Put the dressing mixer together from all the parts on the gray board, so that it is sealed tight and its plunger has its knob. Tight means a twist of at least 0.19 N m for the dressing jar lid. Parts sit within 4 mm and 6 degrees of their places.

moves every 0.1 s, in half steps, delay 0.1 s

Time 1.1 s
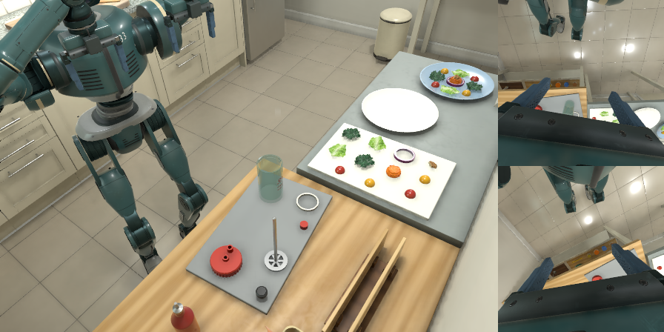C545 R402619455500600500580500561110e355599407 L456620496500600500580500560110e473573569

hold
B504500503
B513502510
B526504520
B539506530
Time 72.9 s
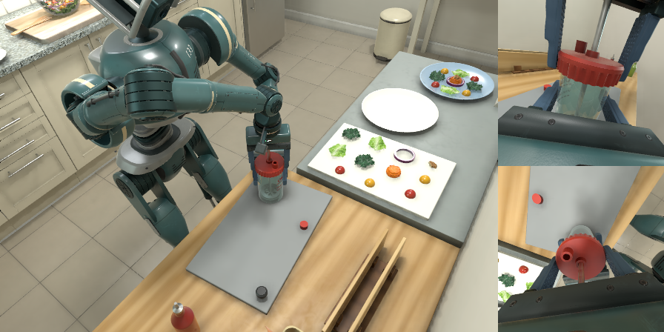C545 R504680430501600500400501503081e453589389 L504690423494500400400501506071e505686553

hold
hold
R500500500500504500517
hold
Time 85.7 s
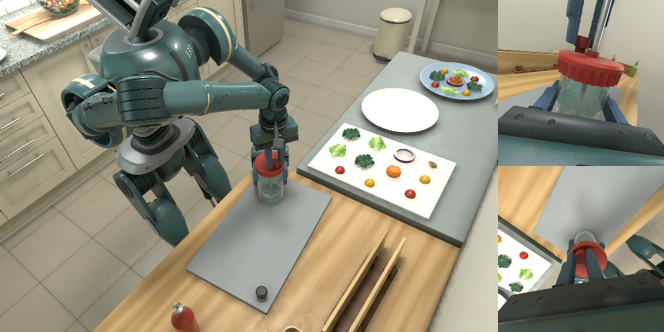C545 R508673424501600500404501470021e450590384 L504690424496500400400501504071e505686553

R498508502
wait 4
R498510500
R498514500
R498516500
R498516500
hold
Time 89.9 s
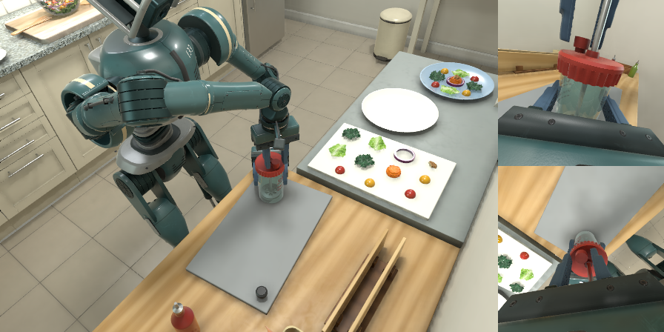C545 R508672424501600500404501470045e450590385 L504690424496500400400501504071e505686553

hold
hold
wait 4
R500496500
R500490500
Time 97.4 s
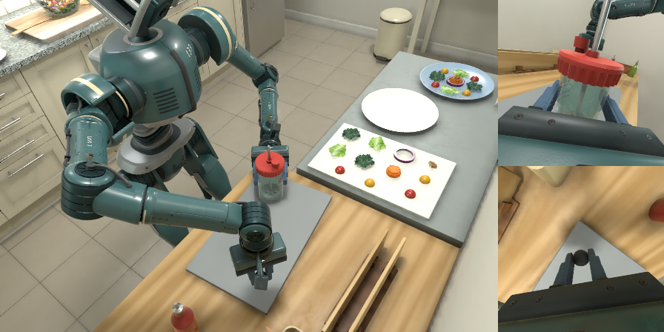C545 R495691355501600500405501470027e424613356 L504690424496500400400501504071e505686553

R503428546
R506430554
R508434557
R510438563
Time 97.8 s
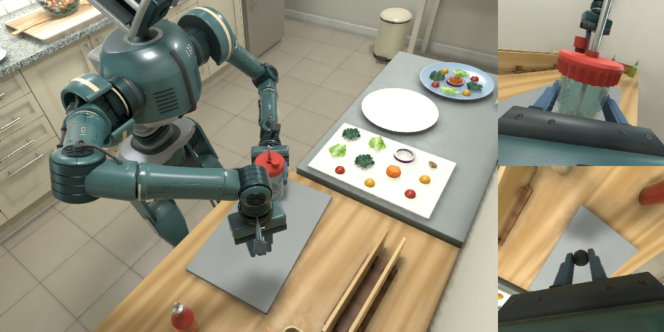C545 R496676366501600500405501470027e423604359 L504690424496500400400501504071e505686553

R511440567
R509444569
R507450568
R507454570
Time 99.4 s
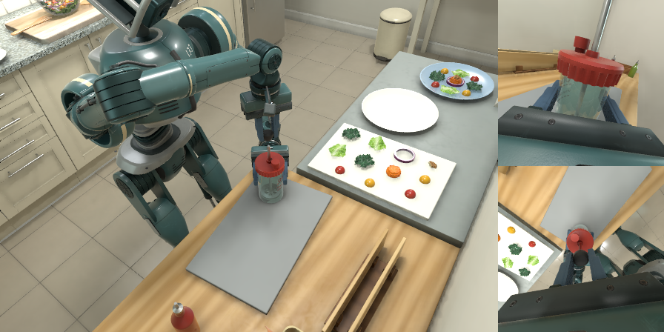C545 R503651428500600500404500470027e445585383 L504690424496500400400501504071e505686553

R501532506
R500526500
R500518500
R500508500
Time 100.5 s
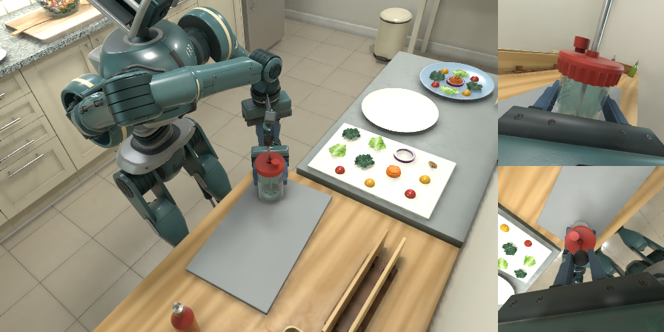C545 R504658429501600500405501470027e447587383 L504690424496500400400501504071e505686553

R500506502
R500506502
R500506500e500496504
R500506500
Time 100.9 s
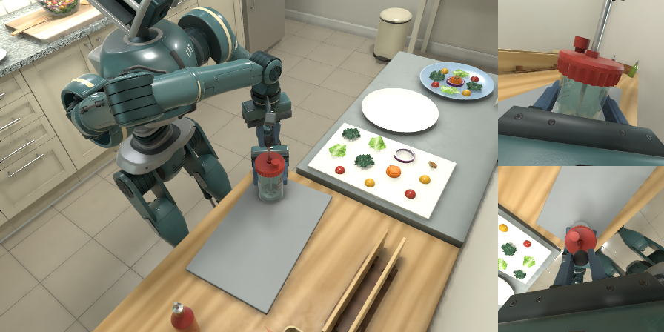C545 R504659430501600500405500470027e447587383 L504690424496500400400501504071e505686553

R500506502
R500508500
R500508498
R500508498
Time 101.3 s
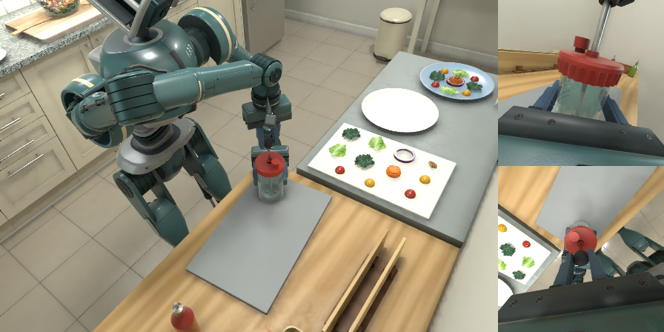C545 R504661430501600500405500470027e447588383 L504690424496500400400501504071e505686553

R500506498
R500506500
R500504500
R500504500
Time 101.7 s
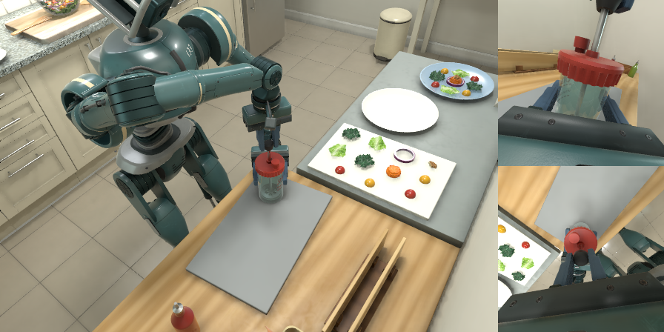C545 R504662429501600500405501470027e448588383 L504690424496500400400501504071e505686553

R500506500
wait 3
R500506500
R500508500
R500510500
R498512500
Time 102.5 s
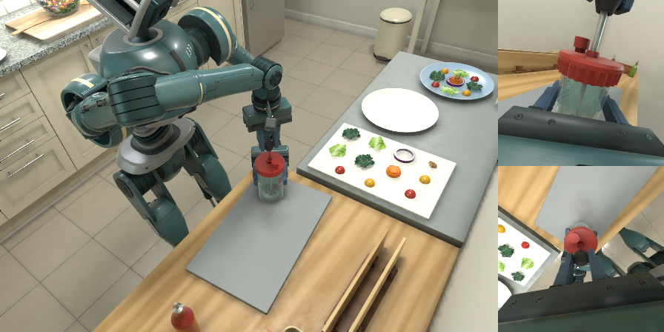C545 R504662430501600500405500470027e448588383 L504690424496500400400501504071e505686553

R498514500
hold
R498516500
hold
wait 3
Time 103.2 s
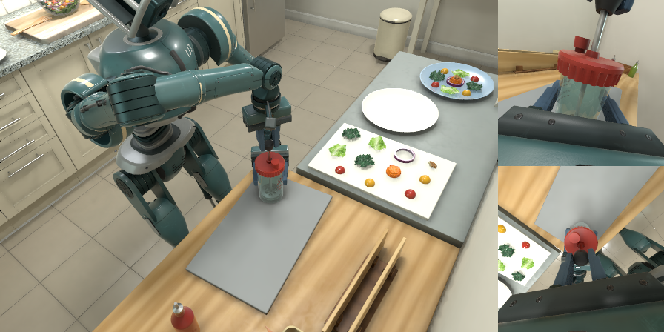C545 R504662430501600500405501470027e448588383 L504690424496500400400501504071e504686553

hold
R498518498
R498520498
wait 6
R498516500
R498510500
R498504500
R498500500
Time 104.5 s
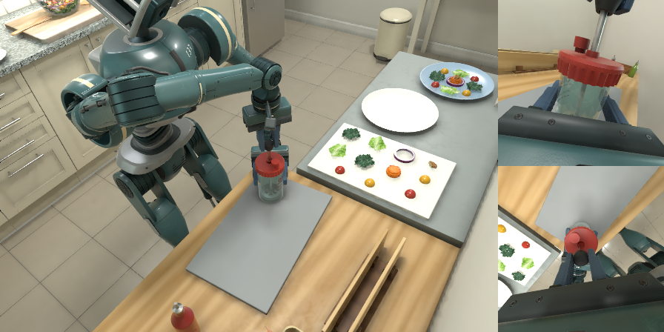C545 R504662430501600500405501470027e448588383 L504690424496500400400501504071e505686553

R498498500
R500494500
hold
R500496500
hold
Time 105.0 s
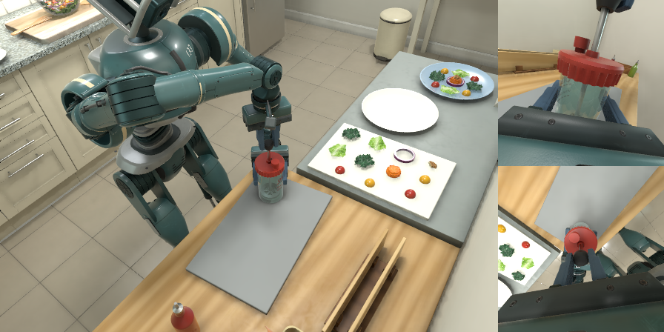C545 R504661430501600500405501470027e447588383 L504690424496500400400501504071e505686554

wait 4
R500502500
R500504500
R500504500
R500504500
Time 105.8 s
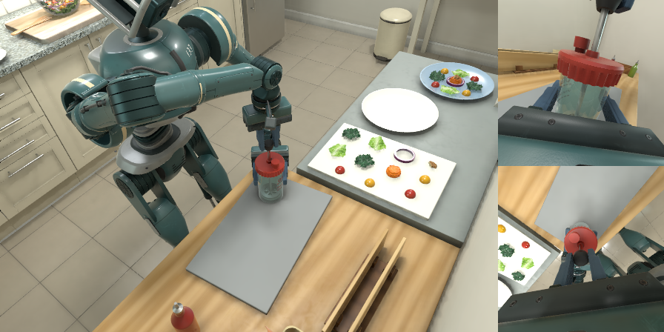C545 R504662430501600500405501470027e448588383 L504690424496500400400501504071e505686554

hold
hold
R500502500500500500533 L500500500498500500533
hold
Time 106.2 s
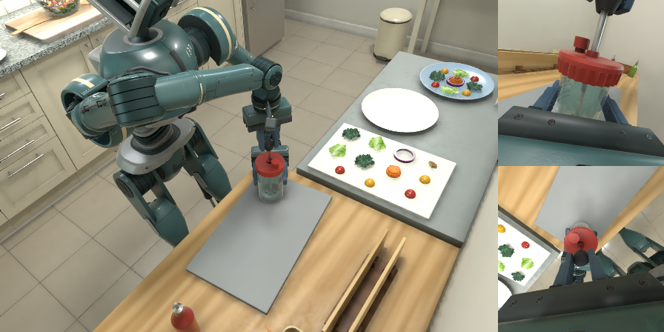C545 R504662430501600500405501470028e448588383 L504690424496500400400500504073e504686554

hold
hold
hold
hold
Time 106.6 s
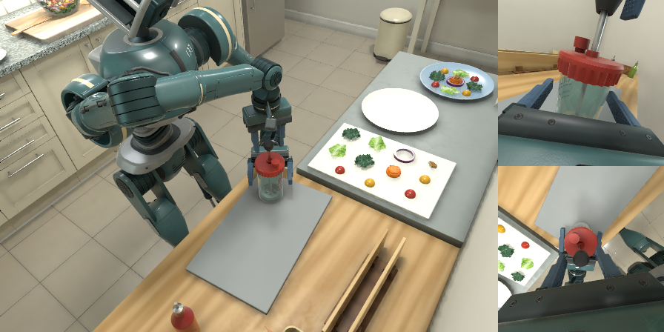C545 R504662429501600500405501470060e448588383 L504690424496499400400501504104e503687553

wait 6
R500496500 L500500504
R500490500 L501500506
R498482498 L499498512
R498474498 L500498516
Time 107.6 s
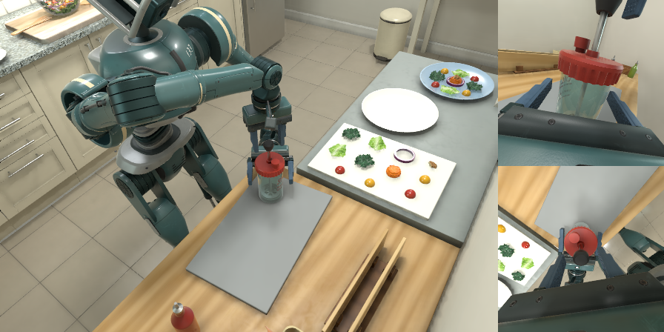C545 R504661430501600500405501470060e447587383 L504690425496499400400501504104e503687555

R498466496 L502498520
R499462494 L504500524
R497462494 L503500528
R497464494 L501496530
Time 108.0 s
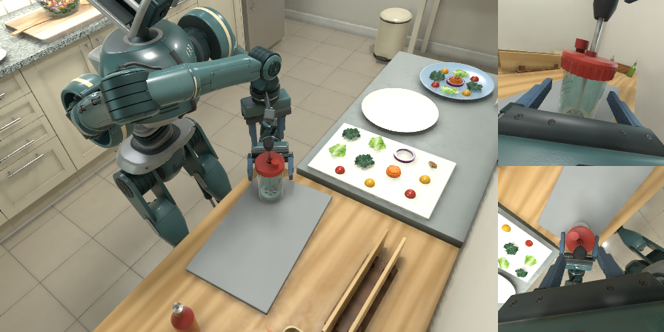C545 R503652428501600500405501470060e445585383 L504690430496499400400501504104e500686560

R493466491 L499496530
R488466485 L499498530
R484468480 L501498530
R479470476 L501498530
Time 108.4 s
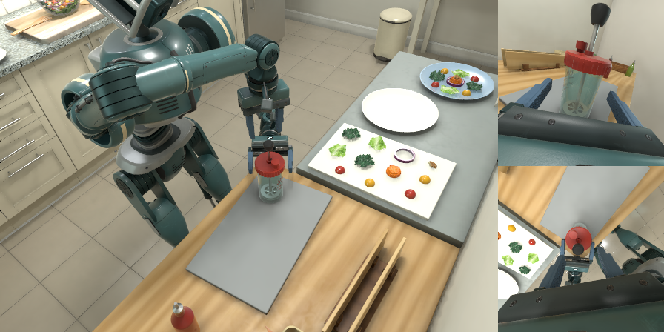C545 R501645425501600500405501470060e440582381 L504689437496499400400501504104e496684566

R477472474 L501498532
R477474470 L501498532
R474476464 L503500532
R470478461 L501498530
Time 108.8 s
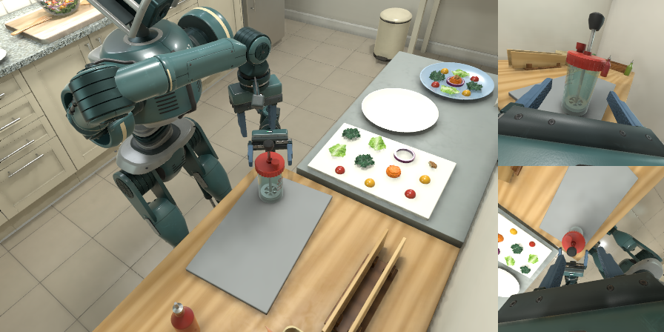C545 R497640420501600500405501470060e433581377 L505689443496499400400501504104e490682572

R470482461 L501498530
R474486460 L501498528
R478490464 L500498524
R481494472 L500498518
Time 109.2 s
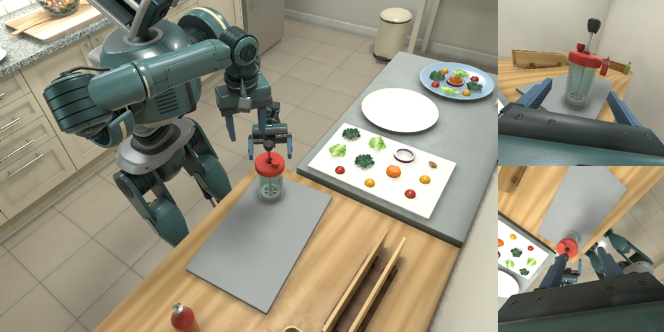C545 R491636411501600500405501470060e425582372 L505689449496499400400500504104e486680576

R486496481 L499500512
R491496489 L501500508
R495498494 L500500504500500500500
hold
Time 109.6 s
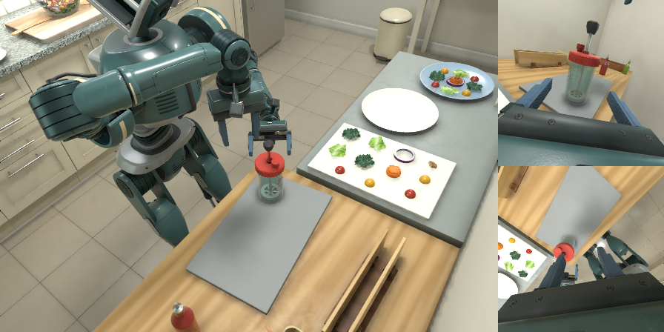C545 R488635408501600500405501470060e423582370 L505688452496499400400501504104e484679578

R500500500
hold
hold
hold
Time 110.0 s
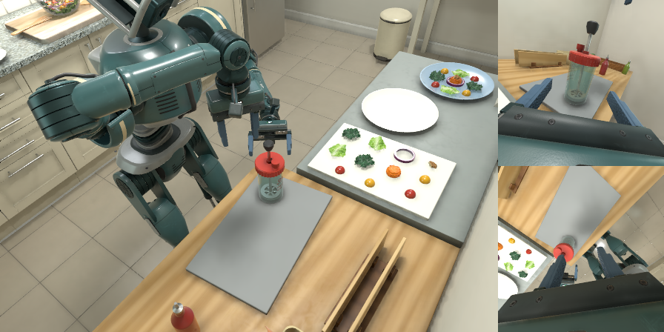C545 R488635408501600500405501470060e423582370 L505689452496499400400501504104e484679578

hold
hold
hold
hold
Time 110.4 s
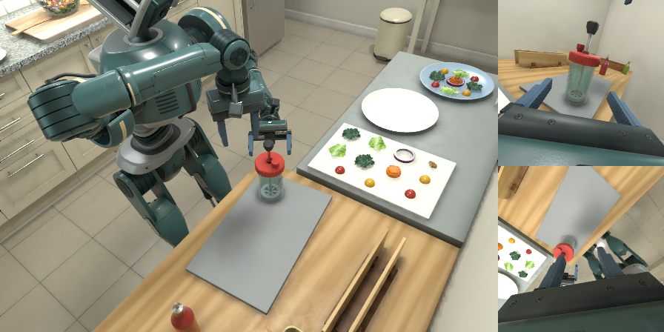C545 R488635408501600500405501470060e423582370 L505689452496499400400501504104e484679578

done
